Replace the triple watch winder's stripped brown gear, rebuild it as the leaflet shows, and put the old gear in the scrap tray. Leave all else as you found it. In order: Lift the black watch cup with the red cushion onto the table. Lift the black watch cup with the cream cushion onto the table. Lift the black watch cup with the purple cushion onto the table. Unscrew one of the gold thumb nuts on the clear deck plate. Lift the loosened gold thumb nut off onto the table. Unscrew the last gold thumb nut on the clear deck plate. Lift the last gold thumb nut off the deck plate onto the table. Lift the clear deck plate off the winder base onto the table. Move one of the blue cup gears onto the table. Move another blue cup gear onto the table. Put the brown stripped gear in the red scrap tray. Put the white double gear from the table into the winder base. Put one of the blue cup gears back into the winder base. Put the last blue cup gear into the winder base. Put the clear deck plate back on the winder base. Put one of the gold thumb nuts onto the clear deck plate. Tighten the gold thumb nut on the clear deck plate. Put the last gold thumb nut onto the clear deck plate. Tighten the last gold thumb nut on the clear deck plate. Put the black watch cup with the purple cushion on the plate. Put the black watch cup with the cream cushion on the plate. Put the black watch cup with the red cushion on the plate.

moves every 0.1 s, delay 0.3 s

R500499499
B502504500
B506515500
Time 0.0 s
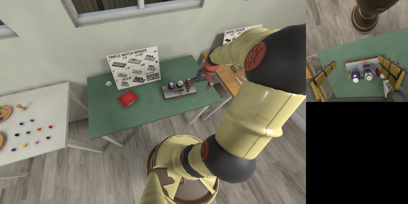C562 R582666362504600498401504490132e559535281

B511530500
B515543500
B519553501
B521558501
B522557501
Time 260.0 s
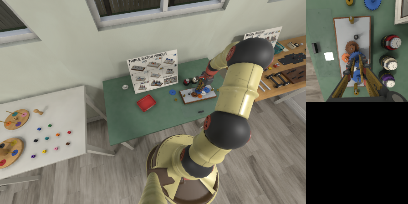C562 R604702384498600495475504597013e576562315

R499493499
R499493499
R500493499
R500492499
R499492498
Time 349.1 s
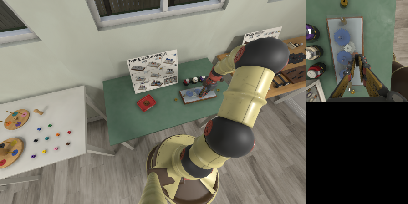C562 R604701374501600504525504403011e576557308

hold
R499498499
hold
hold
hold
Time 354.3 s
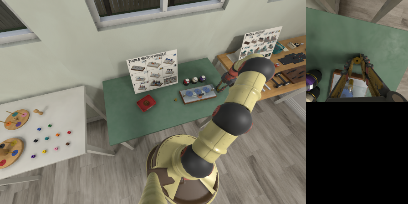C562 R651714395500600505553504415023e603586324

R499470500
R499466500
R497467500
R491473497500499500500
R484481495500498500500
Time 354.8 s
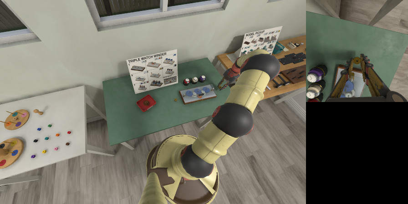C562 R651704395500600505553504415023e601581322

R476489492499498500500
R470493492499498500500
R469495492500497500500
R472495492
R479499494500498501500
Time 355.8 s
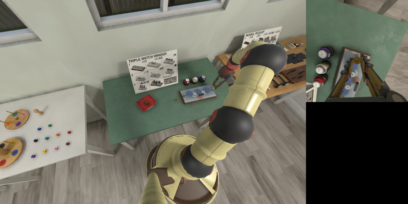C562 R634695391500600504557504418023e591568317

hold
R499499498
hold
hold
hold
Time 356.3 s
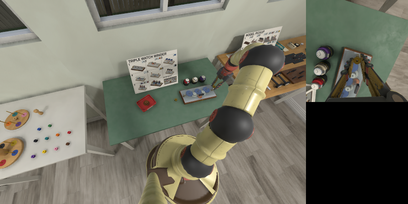C562 R634697391499600505557504418023e591569318

hold
R500498498
R501499497
hold
hold
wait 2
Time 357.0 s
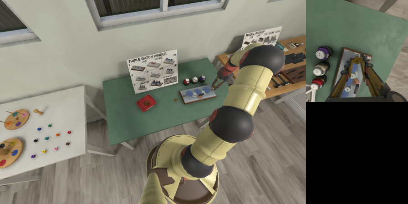C562 R634698391499600504557504418023e591569317

R499498498
R500499498
hold
R500499498
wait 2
R499498499
hold
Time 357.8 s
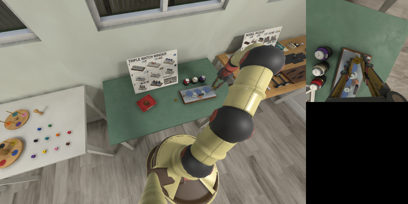C562 R634698391499600504557504418023e591569317

R499499499
R499499499
R499500499
hold
R500500499
hold
R499501498
R499498499
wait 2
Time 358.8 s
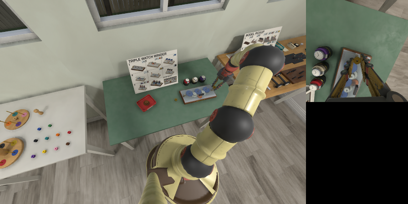C562 R635699391499600505557504418023e592570318

hold
hold
hold
hold
R498498499
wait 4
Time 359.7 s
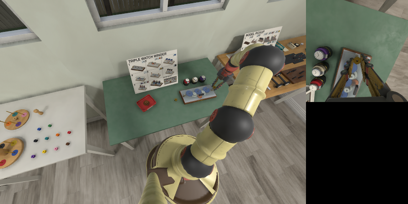C562 R634699391499600504557504418023e591569318

R499498499
R499499499
hold
R499499498
R498499498
R498499498
hold
R498500498
hold
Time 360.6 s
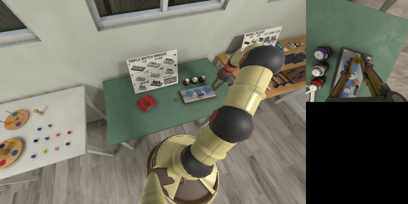C562 R634699391500600505557504418023e591569317

R499500498
R499498499500500500500
hold
hold
hold
hold
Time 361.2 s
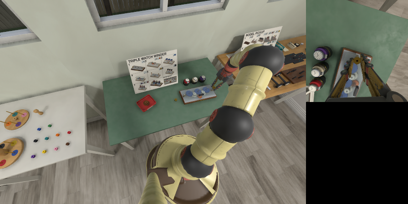C562 R634700390500600505557504418023e591570317

hold
R498498499
R498498499500501500500
R498498499500511500500
R498499499500523500500
R498499498500538500500
R498499498500549500500
R498499498500555500500
R498499498500557501500
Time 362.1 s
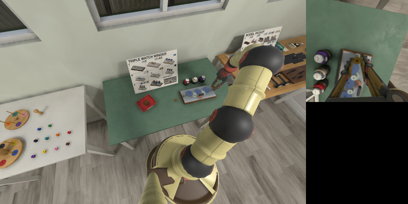C562 R634700391501600505545504411023e591570318

R498500499500557501500
R498500499500557501500
R498500499500557500500
R498500499500557500500
R498500499500557501500
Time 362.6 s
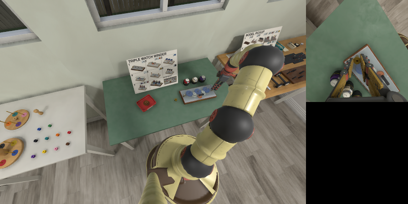C562 R635700392504600503457504410023e591570318

R498500499500557501500
R498500499500557500500
R498499500500557500500
R498499500500557500500
R498499500501557500500
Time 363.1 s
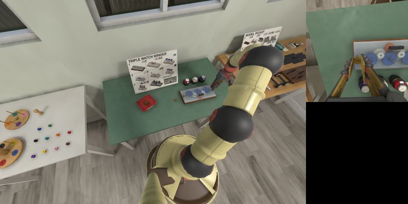C562 R637700392504600498401504485023e591570318

R498499500501557500500
R498499500501557500500
R498499500500557500500
R498499500500557500500
R498500500501557500500
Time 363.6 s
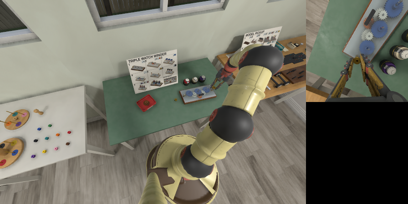C562 R637700390501600495432504574023e591570318

R498500500501557500500
R498500500500557500500
R498500500500557500500
R498500500500557500500
R499500500500557500500
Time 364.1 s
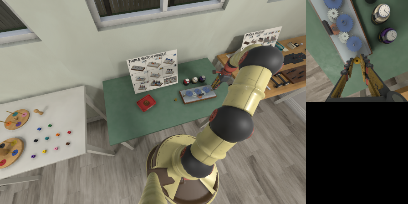C562 R636700389497600497523504597023e591570319

R499500500500558500500
R499500500500556500500
R499500500500546500500
R499499499501534500500
R499499499501519499500
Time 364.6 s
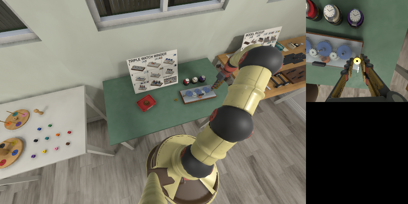C562 R635700389495600500594504535023e592570319

R499499499500508500500
hold
hold
R499498499
hold
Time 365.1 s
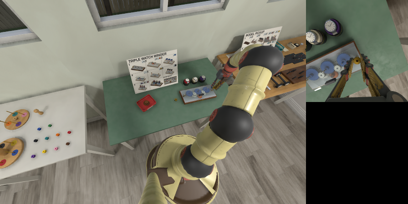C562 R634700390496600503599504485023e592570318

hold
hold
R499498499500500500515
R499498499500500500512
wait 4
R499498498500499500500
R499499498501491500500
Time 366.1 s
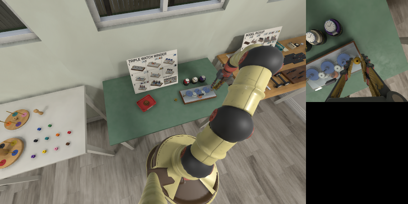C562 R634700390496600503599504485029e591570318

R499500499501480500500
R499500499500465500500
R499498499500453500500
R499498499500446500500
R499497498501444500500
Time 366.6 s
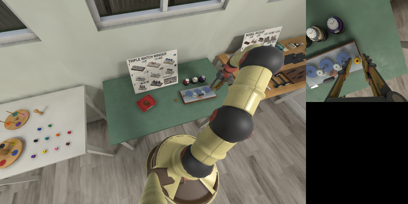C562 R634700389496600503600504497035e592570318

R499498498500443500500
R499498498500443500500
R499499499500443500500
R499498499501443500500
R499498499501444500500
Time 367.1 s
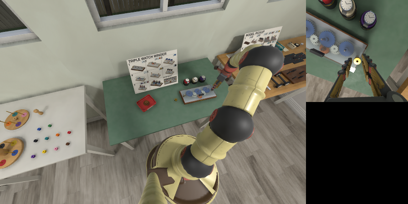C562 R635700388495600499564504576035e591570318

R499497498500444500500
R499498498500443500500
R500498499500443500500
R499499499500443500500
R499498499500444500500
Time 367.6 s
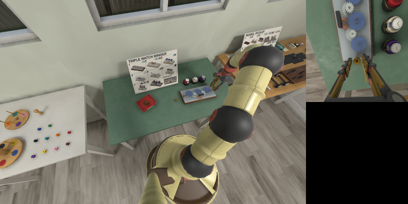C562 R637700389498600496472504596035e591570318

R499498499500444500500
R499498500500443500500
R499498500501443500500
R499498499501443500500
R499498499500444500500
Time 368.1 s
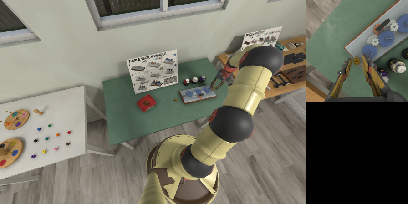C562 R637700391502600496405503530035e591570318

R499498499500444499500
R499498499500443500500
R499498498500443500500
R500498499500443500500
R500498499501444500500
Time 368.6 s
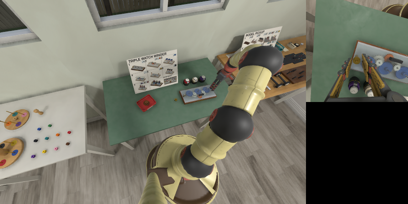C562 R636700392504600500422503437035e591570318

R499498499501444500500
R499498499500444500500
R499498499500452500500
R499498499500463500500
R499498499500479500500
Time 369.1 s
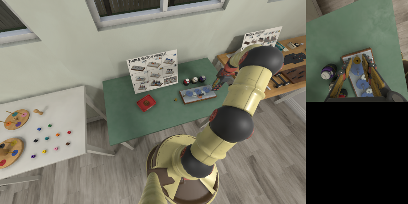C562 R634700391502600504509504401035e591570318

R499498499500491500500
hold
hold
R499497499501501500484
R499496499
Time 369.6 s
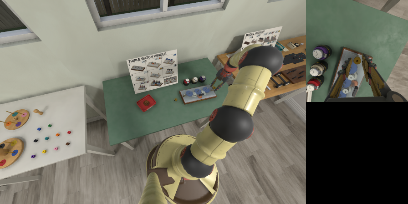C562 R634700391500600504560503420035e591570318

R499496498500500500500
hold
hold
hold
hold
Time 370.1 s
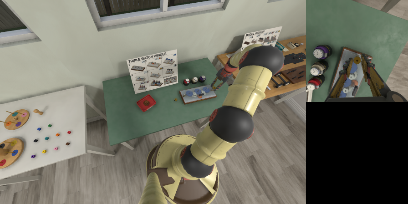C562 R634700391499600504560504420027e591570318

R499498500500502500493
R499498500500511500504
R499498500500523500500
R498499499501538500500
R498499499501550499500
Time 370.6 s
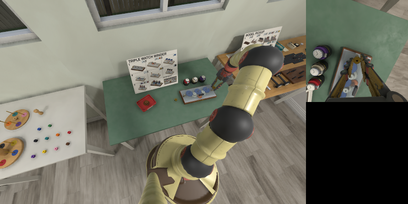C562 R634700391499600504558503419024e591570318

R498499499500556500500
R498499499500557500500
R498499499500557500504
R498499499500557500500
R498499499500557501500
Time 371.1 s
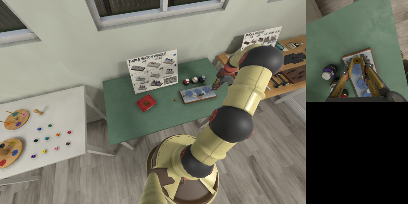C562 R635700392503600503488504401023e591570318

R498498499500558500500
R498498499500558500500
R498498499500558500500
R498498499501557500500
R498498499501557500500
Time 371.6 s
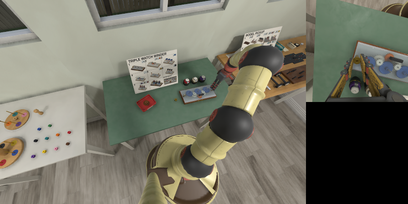C562 R636700392505600499411504455023e591570318

R498498499500557500500
R498498499500558500500
R498498499500558500500
R499498499501557500500
R498498499500557500500
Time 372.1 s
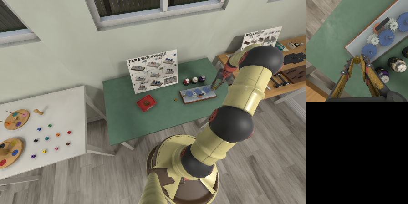C562 R637700391502600495413504549023e591570318

R498498499500557500500
R498498499500557500500
R498498500500557500500
R498498500500557500500
R498499500500557500500
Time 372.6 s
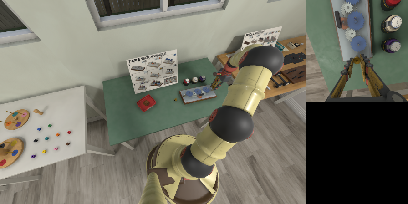C562 R636700389498600496493504600023e591570318

R499499499500557500500
R499499499500557500500
R499499499500557500500
R498499499500555500500
R498499499500546500500
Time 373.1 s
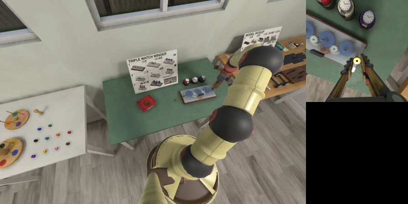C562 R635700389495600500579504561023e591570318

R499499499500534500500
R499499499500519500500
R499499499500508500500
hold
hold
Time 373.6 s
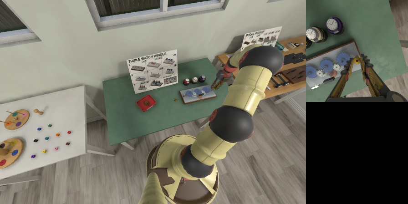C562 R634700390496600503599504487023e591570318

R499499499500500500514
R499499499500500500512
hold
hold
hold
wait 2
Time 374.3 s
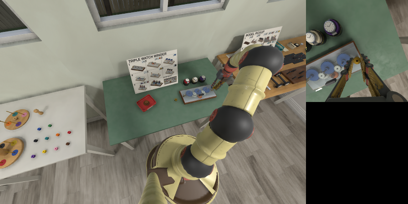C562 R634700390497600503599504484024e592570318

hold
R499498499500498500500
R499498499500489500500
R499498499500477500500
R499497499500462500500
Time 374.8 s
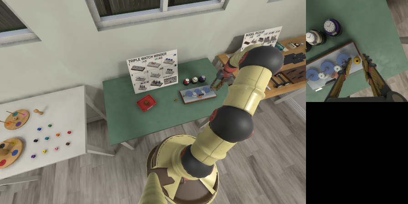C562 R634700389496600503599504484035e592570318

R499497499500450500500
R499497499501444500500
R499498498501443500500
R499498498500444500500
R499499498500444500500
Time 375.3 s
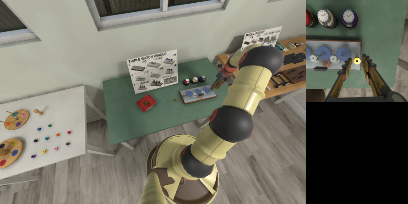C562 R635700389495600500591504541035e592570318

R499499499500443500500
R499499499500443500500
R499497500500443500500
R499497499500443500500
R499498499500443500500
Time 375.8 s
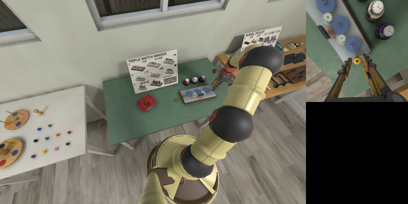C562 R636700389497600497516504599035e591570318

R499498498500444500500
R499498499500444500500
R499498499500443500500
R499499499500443500500
R499498499501443500500
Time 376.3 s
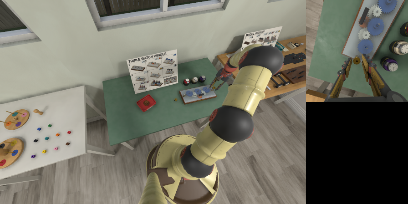C562 R637700390501600495427504568035e591570318

R499498499501444500500
R499498498500444500500
R500499498500443500500
R500499499500443500500
R499498499500443500500
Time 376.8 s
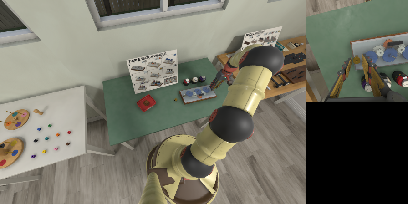C562 R636700391504600499403504477035e591570318

R498498499500443500500
R499498499501443500500
R500498499501444500500
R500497498500444500500
R499497498500445500500
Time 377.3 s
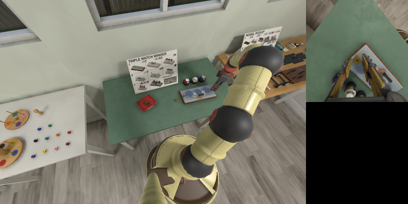C562 R635700392503600502466503406035e591570318

R499498499500454500500
R499498499501466500500
R499498499501481500500
hold
hold
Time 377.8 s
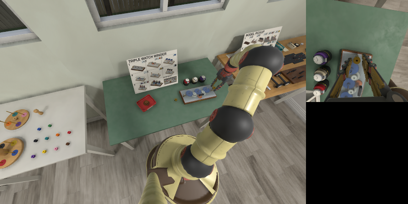C562 R634700391500600504551504414035e592570318

hold
R499498499500501499484
hold
R499498499500500500500
hold
hold
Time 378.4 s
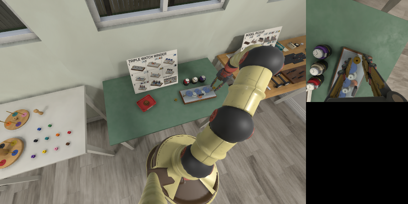C562 R634700390500600505560504420035e591570318

hold
hold
hold
R499498499500500500494
hold
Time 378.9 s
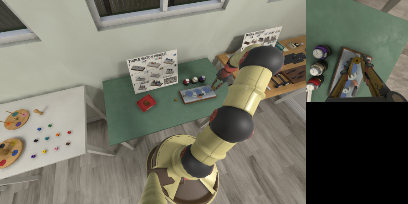C562 R634700390499600505560504420024e591570318

R499498499500506500500
R499498499500516500500
R499498499500531500500
R499499499500544500500
R499499499500553500500
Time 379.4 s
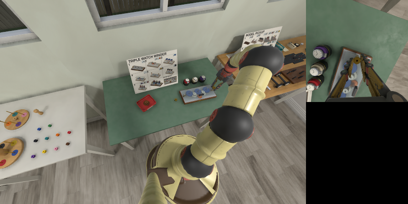C562 R634700390500600504558504419024e591570318

R499499499500556500500
R499499499500557500500
R499499499500557500500
R499499499500557500500
R499499499499557500500
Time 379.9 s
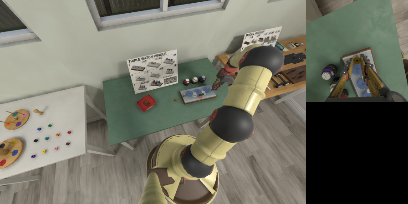C562 R635700392503600504488504401023e592570318

R499499499499557500500
R499499499500557500500
R499498499500557500500
R498498499500557500500
R498498499500557500500
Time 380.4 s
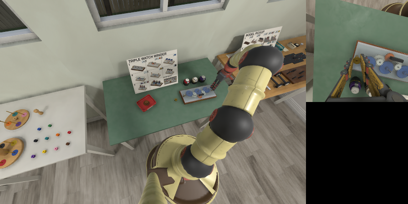C562 R636700392505600499410504456023e592570318

R499498499500557500500
R499498498500557500500
R499498498500557500500
R499499498500557500500
R499499498500557500500
